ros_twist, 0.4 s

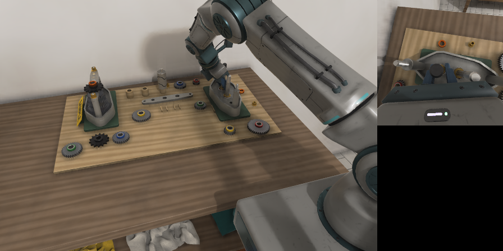R 697 40 62, 11 -49 -87, -97 -22 0, 25. Base. Camera -132 403 613, 74 -20 -64, -27 -96 -1

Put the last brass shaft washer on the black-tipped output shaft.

twist: {linear: {x: 0.000, y: 0.000, z: 0.000}, angular: {x: 0.00, y: 0.00, z: 0.00}}
gripper: {position: 0.039}
cmd_vel: {linear: {x: 0.000, y: 0.000}, angular: {z: 0.000}}
